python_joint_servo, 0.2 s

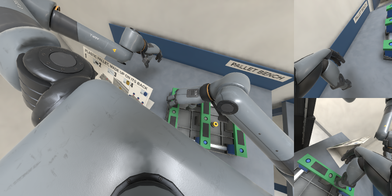R joints 34 48 -54 138 77 -73 -32, 309 7 202, 0 0 -100, -40 92 0, 61, tips 17 8 124, 27 85 125, 6 85 125, -13 40 66. L joints 54 99 -95 134 17 -30 77, 461 259 173, 1 0 -100, -96 29 -1, 60, tips 16 -8 124, 27 -85 125, 6 -85 125, -13 -40 66. Torso joints 779. Base. Head 36 68. Camera 96 34 688, 30 22 -93, 59 -81 0
right.servo_j([0.588, 0.846, -0.936, 2.415, 1.348, -1.267, -0.555])
right.gripper.move(0.061)
right.move_thumb(0.017, 0.008, 0.124)
right.move_index(0.027, 0.085, 0.125)
right.move_middle(0.006, 0.085, 0.125)
right.move_ring(-0.013, 0.040, 0.066)
left.servo_j([0.945, 1.723, -1.661, 2.345, 0.302, -0.521, 1.346])
left.gripper.move(0.060)
left.move_thumb(0.016, -0.008, 0.124)
left.move_index(0.027, -0.085, 0.125)
left.move_middle(0.006, -0.085, 0.125)
left.move_ring(-0.013, -0.040, 0.066)
torso.move(0.779)
base.move(0.000, 0.000, 0.000)
head.move(0.629, 1.186)

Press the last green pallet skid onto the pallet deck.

finish()
